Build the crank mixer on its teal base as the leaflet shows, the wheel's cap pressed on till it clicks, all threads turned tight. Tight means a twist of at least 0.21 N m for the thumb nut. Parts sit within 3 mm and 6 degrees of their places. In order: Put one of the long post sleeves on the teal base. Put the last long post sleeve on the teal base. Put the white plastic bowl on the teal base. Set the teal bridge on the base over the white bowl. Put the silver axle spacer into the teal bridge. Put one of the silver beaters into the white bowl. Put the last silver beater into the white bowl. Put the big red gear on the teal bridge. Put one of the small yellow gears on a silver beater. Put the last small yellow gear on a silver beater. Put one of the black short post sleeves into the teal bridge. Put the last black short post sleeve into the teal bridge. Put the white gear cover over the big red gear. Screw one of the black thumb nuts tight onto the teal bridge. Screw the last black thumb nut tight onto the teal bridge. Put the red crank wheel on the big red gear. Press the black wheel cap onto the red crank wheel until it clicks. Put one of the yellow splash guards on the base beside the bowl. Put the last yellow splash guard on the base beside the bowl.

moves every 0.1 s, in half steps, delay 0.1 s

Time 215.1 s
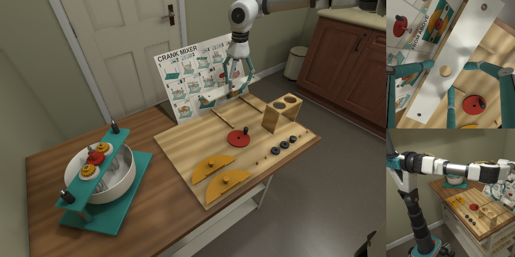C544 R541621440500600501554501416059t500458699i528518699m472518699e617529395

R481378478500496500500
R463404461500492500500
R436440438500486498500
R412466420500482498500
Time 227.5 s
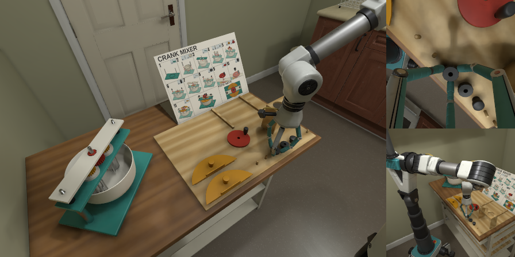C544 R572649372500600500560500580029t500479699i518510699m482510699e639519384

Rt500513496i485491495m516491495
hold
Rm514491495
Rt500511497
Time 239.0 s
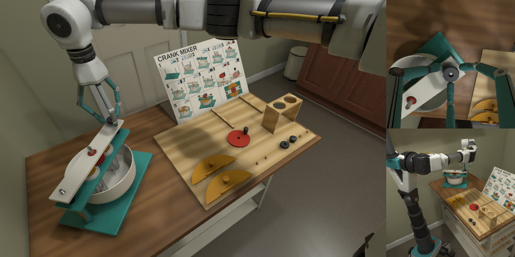C544 R432606374500600500594500535039t500474700i523513700m477513700e522534378

R502498496500354500500
R502496496500354500500
R502496496500354500500
R502496498500356500500
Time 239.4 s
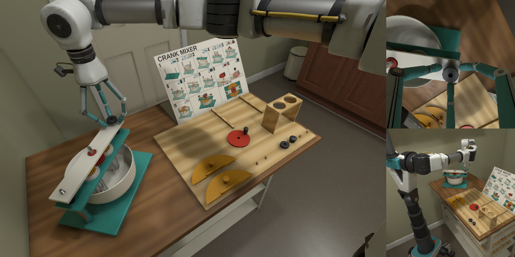C544 R432606374500600500536500593039t500474700i523513700m477513700e522534378

R502498498500356500500
R502498498500354500500
R502498498500354500500t500504500i497498500m503498500
R502496496500354500500t500506500i495497500m505497500
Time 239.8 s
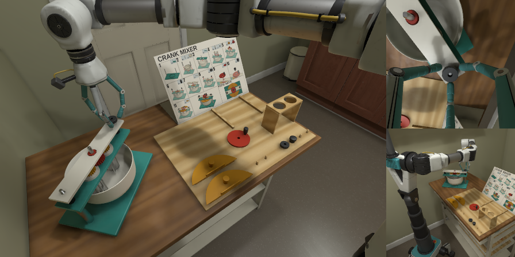C544 R432606374500600500465500594039t500474700i523513700m477513700e522533378

R500496496500362500500t500506500
R500498496500402500500t500502499i499499499m502499499
R500498498500446500500t500507497i492496497m508495497
Rt500514495i483491494m517490494
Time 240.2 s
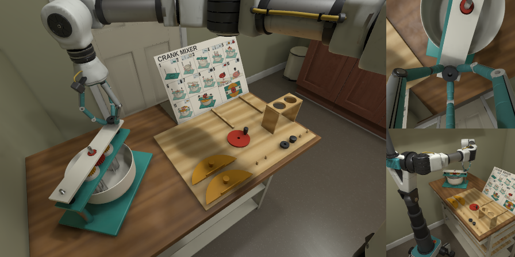C544 R432606374500600500410500543029t500479700i518510699m482510700e522533378

Rt500521493i476486490m525486490
hold
Ri478486491
R502496498500526500500t500520493
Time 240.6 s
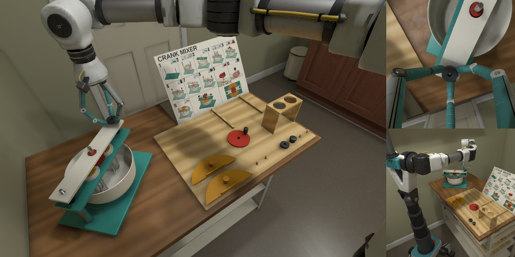C544 R432606374500600500406500535024t500480699i515510698m484509699e522533378

R502496498500570500500
R502496498500612500500
R502496496500634500500m520484491
R502496496500642500500
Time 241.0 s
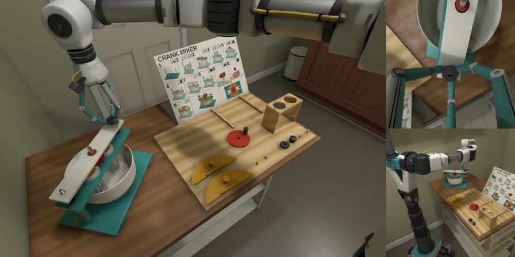C544 R432606375500600500428500569024t500481698i516509698m486510698e522533378

R502496496500644500500
R500496496500646500500
R500496496500646500500
R500496496500646500500
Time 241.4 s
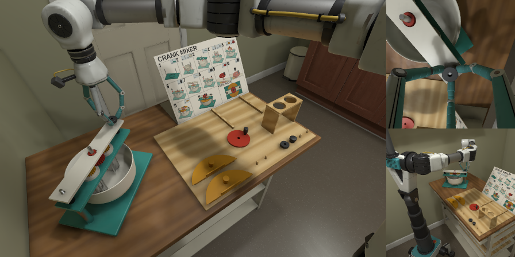C544 R432606375500600500491500600024t500481698i516509698m485510699e522533378

R500496494502646500500i478486490m521483490
R500496494502646500500e498512496
R500496494502646500500
R500496496500644502500
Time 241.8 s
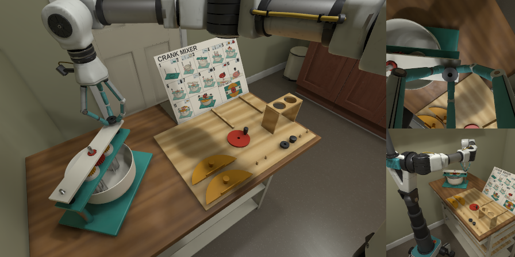C544 R433606375501600500568499573024t500481698i516509698m485510699e522534378

R498496496500644502500
R498496496500646502500
R498496496500646500500t500519494m520482490
R498496496500646500500
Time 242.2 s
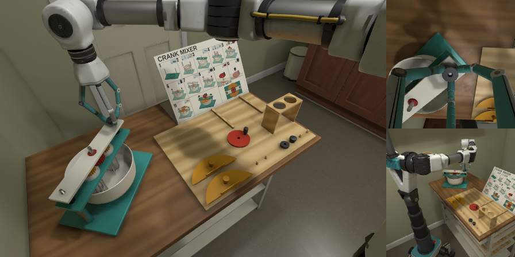C544 R433606374500600500599500488024t500481698i516509698m485510699e522536378

R498496496500646500500
R498496496502646500500
R498496498502646500500
R498496498502646500500i477485490m520481490
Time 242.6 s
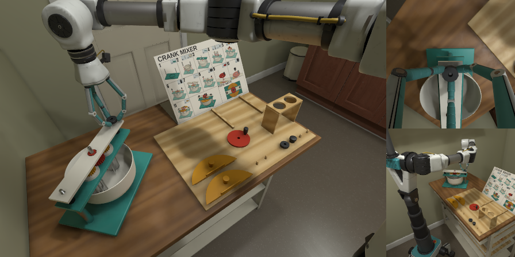C544 R433606374500600500566499425024t500481698i516509698m485510699e522536378

R498498498500646502500
R500498498500646502500
R500496498500646502500
R500496500502646500500m519481490
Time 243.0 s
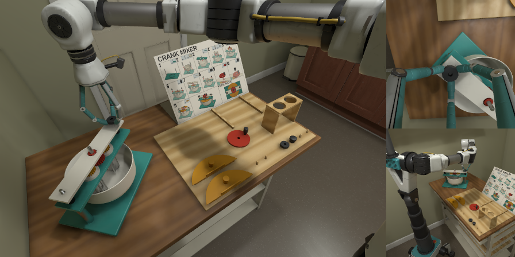C544 R432606374500600500488500401024t500481698i516509698m485510698e522537378

R500498500502646500500
R500498498500644500500t500510497i488493496m510490496
R500496500500646500500t500501500i500500501m500500501
R502496500500620500500t500499500i501501500m499501500
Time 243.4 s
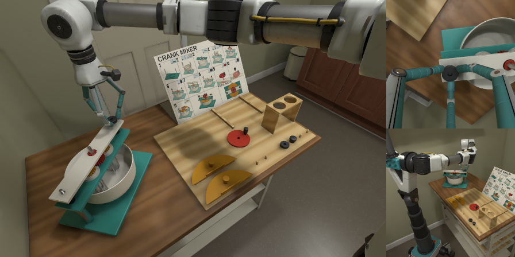C544 R432606374500600500413500451025t500480699i516509698m485509699e522539377

R502498498500576500500t500499500i501501500m499501500
R502498496500510500500t500498499i501501499m498500499
R502498496500442500500t500498500i502501500m497500500
R502498496500390500500t500497500i502502500m497501500
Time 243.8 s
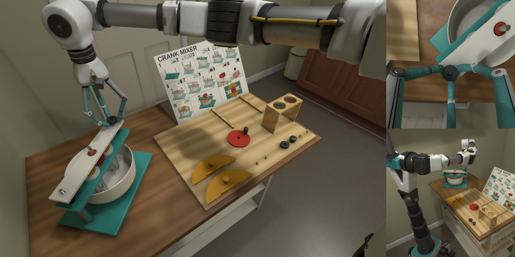C544 R432606375500600500401500489029t500478699i519510699m483512699e522539377

R502496496500364500500t500499500i502502500m497502500
R502496498500356500500t500499500i502502500m497502500
R502496498500356500500t500499501m497501501
R500498496500356500500t500498501i502501501
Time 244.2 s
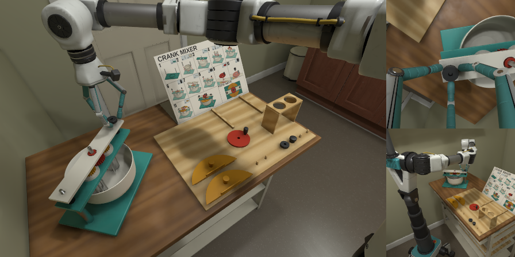C544 R432606374500600500429500429035t500476698i521512699m480513699e522538377

R500498496500354500500
R502498496502354500500
R502496496500354500500
R502496496500354500500
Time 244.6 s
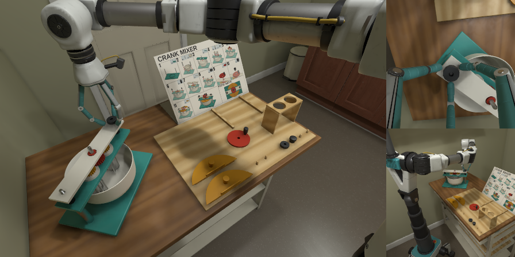C544 R432606375500600500515500401040t500474699i523513700m478513700e522537378

R502498496500354500500
R502498496500354502500
R502496498500356502500
R502496498500356500500
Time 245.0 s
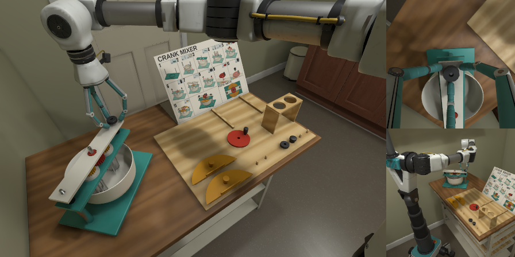C544 R432606374500600500584500445040t500474699i523513700m478513700e522536378

R502496498500354500500
R500498496500354500500
R500498496500354500500
R502498498500356500500
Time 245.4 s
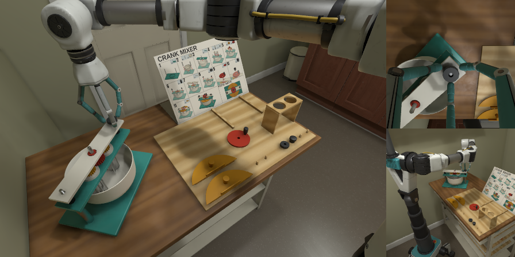C544 R432606374500600500597500525040t500474699i523513700m478513700e522535378

R502498496500354500500
R502498496500354500500
R502496496500354500500
R502496498500356500500
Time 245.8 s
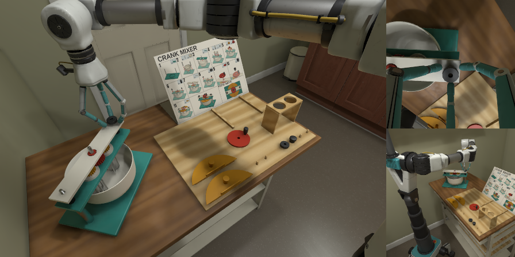C544 R432606374500600500555500584040t500474699i523513700m478513700e522534378

R502496498500356500500
R502498498500354500500
R502498496500354500500
R502498496500354500500t500505500i495497500m505497500
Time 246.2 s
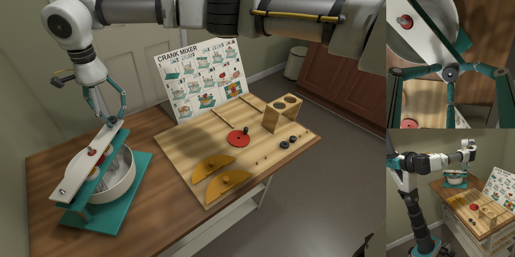C544 R432606375500600500465500594040t500474699i523513700m478513700e522533378

R500496496500354500500
R500496498500380500500t500505500i495497500
R502496498500424500500i497499499m503498499
Rt500509497i489494496m512493496
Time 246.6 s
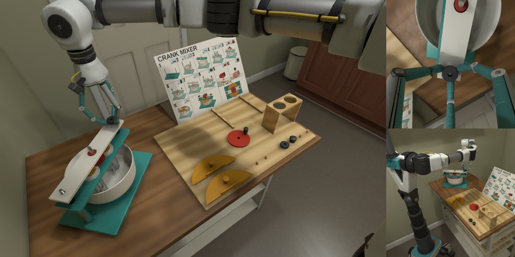C544 R432606374500600500412500548030t500478700i518510700m482511700e522533378

R502498498t500517494i480488492m520488492
Rt500514495i483489493m517490493
Ri484489494m516490494
hold
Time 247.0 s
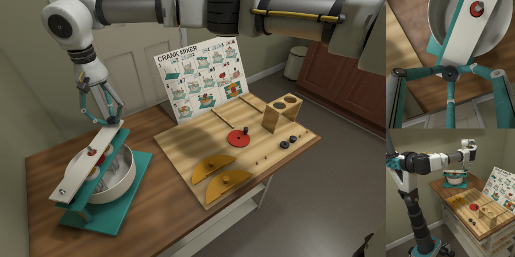C544 R432606375500600500406500535025t500480699i516510699m485509699e522533378

Ri485489494
hold
R504496498
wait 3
R502496498500546500500t500514496i484487494m516489494
R502496498500592500500t500516495i481486492m519487492
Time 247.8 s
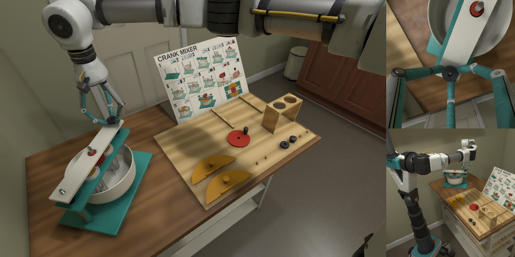C544 R432606375500600500407500536025t500480698i516510699m485510699e522533378

R502496496500630500500t500517494i479486491m519486491
R502496496500642500500m518485492
R502496494500644500500m517485492
R502496494500646500500
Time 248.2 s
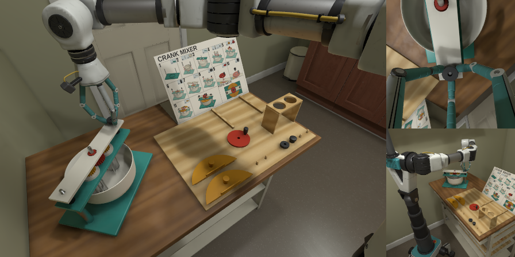C544 R432606375500600500452500588024t500480698i517508699m486510698e522533378

R502496494500646500500
R500496496500646500500
R500496496500644500500t500519494i475486490m520483491
R500496496502646500500
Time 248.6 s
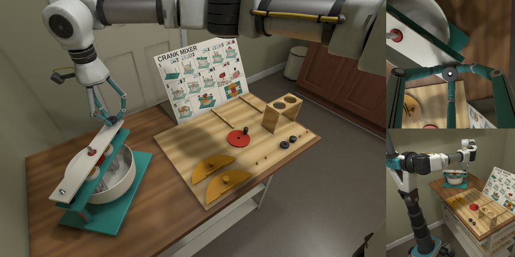C544 R433606375500600500533500595024t500480698i516509699m486510698e522534378

R500496496502646500500i476486490m520482490
R500496496502646500500
R500496496500646502500
R500496496500646502500
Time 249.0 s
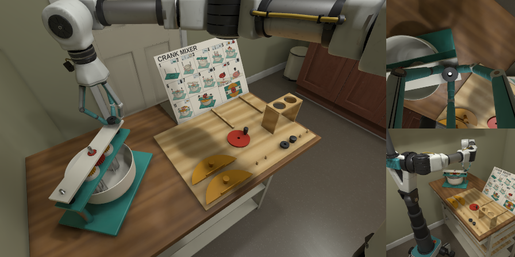C544 R433606375501600500587499549024t500480698i516509699m485510699e522534378

R500496498500646502500
R498496498500646500500e496512494
R498496498500646500500
R498496498500646500500
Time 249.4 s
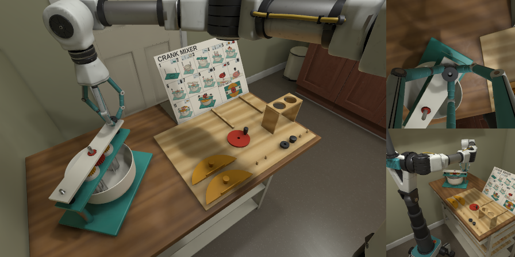C544 R433606374500600500595500468024t500481698i516509699m485510699e522535378

R500496498502646500500
R500496498502646500500
R500496500502646500500
R500496500500646500500
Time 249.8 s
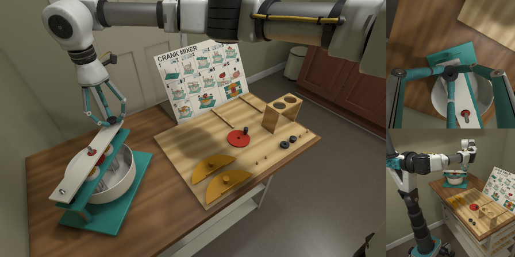C544 R433607374500600500530500404024t500480698i516509699m485510699e522537378

R500496500500646500500i477485490m520481490
R502496500500646500500
R502496500502644500500
R502496500502646500500t500514496i482489493m515486493
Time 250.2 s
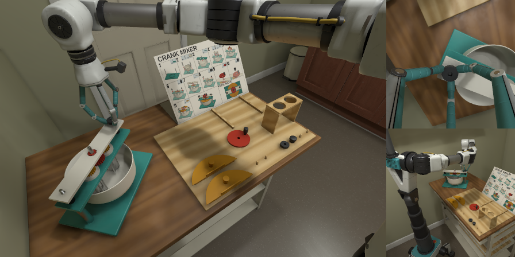C544 R432607374500600499458500409024t500480698i516509699m485509699e522538377

R502496500502646500500t500505499i494496498m505495498
R504496500500638500500t500499500i501500500m499500500
R504496498500600500500t500499500i501501500m499501500
R504496498500546500500t500498500i501501500m498500500
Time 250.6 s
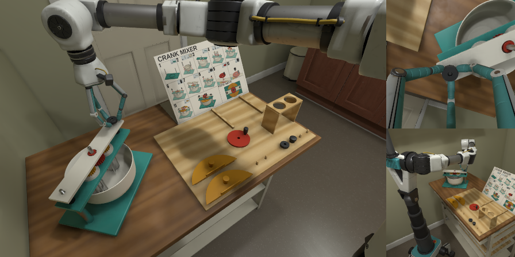C544 R432607374500600500405500469026t500479699i518509699m485511699e522539377

R502498496500474500500t500498500i501501500m498500500
R502498496500414500500t500497500i502502500m497500500
R502498496500374500500t500499500m497500500
R502496498500358500500m498501500
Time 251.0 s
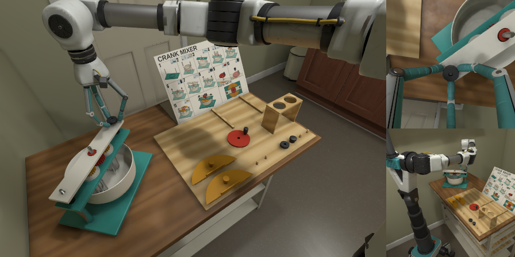C544 R432606374500600500407500463033t500476699i520511699m482512699e522539378

R502498498500356500500t500499500i502501500m497501500
R500496498500356500500m497501500
R500496496500354500500t500498500i502501500
R500496496500354500500t500498501
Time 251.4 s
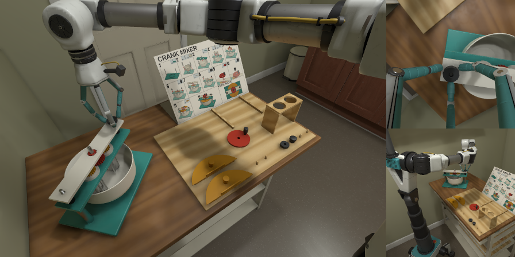C544 R433607375500600500454500411037t500475699i522513699m479513699e522538378

R502498496502354500500
R502498496500354502500
R502498496500354502500
R502498496500354500500
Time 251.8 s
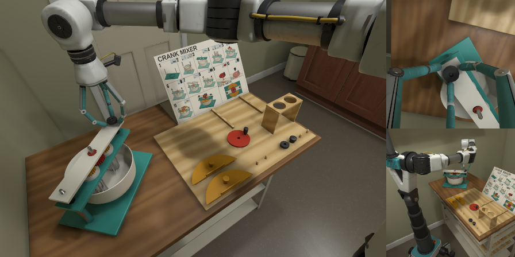C544 R432606375500600500545500411040t500473700i523513699m478513699e522536378

R502496498500356500500
R500496496500356500500
R502496498500356500500
R502498496500354500500
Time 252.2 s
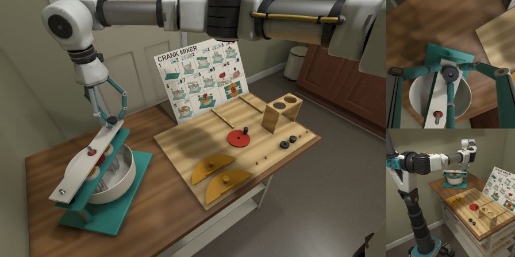C544 R432606375500600500596500473040t500473700i523513699m478513699e522535378

R502498496500354500500
R500498496500354500500
R500498498500354500500
R502498498500354500500
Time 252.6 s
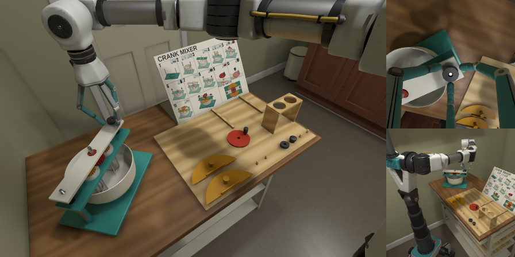C544 R432606374501600500589500545040t500473700i523513699m478513699e522535378

R502496496500354500500
R502496496500354500500
R502496496500356500500
R502498498500356500500
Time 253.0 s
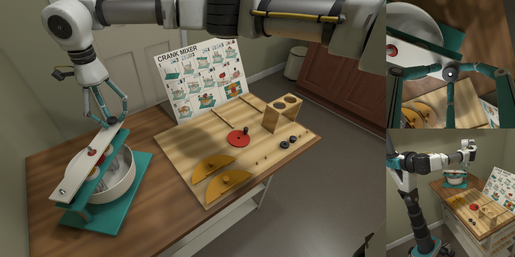C544 R432606374500600500516500599040t500473700i523513699m478513699e522534378

R502498498500356500500
R502496498500354500500t500503500i498499500m502499500
R502496498500354500500t500505500i496498500m504498500
R502496496500362500500t500505500
